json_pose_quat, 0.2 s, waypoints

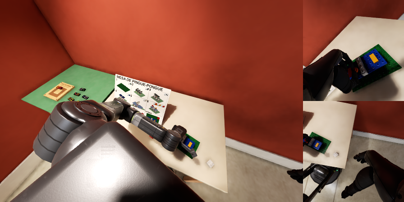R 332 -330 319, -57 29 -77, 81 8 -57, 96, tips 15 -12 123, 21 106 124, 4 106 125, -13 107 122, -28 104 102. L 319 46 78, 3 -6 -100, -100 -3 -3, 3, tips 19 -34 106, 18 -58 109, 7 -45 63, -10 -43 56, -22 -42 51. Base. Head 40 52. Camera 48 46 724, 47 40 -79, 64 -77 0
{"right": {"position": [0.332, -0.330, 0.319], "rotation": [0.324, -0.671, -0.658, 0.106], "gripper": 0.096, "thumb": [0.015, -0.012, 0.123], "index": [0.021, 0.106, 0.124], "middle": [0.004, 0.106, 0.125], "ring": [-0.013, 0.107, 0.122], "little": [-0.028, 0.104, 0.102]}, "left": {"position": [0.319, 0.046, 0.078], "rotation": [0.011, 0.716, -0.698, 0.032], "gripper": 0.003, "thumb": [0.019, -0.034, 0.106], "index": [0.018, -0.058, 0.109], "middle": [0.007, -0.045, 0.063], "ring": [-0.010, -0.043, 0.056], "little": [-0.022, -0.042, 0.051]}, "base": [0.000, 0.000, 0.000], "head": [0.697, 0.908]}

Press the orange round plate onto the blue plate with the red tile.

{"right": {"rotation": [0.323, -0.671, -0.659, 0.106]}, "left": {"position": [0.320, 0.047, 0.077], "gripper": 0.000, "thumb": [0.020, -0.039, 0.103], "index": [0.019, -0.053, 0.106], "little": [-0.021, -0.042, 0.051]}}
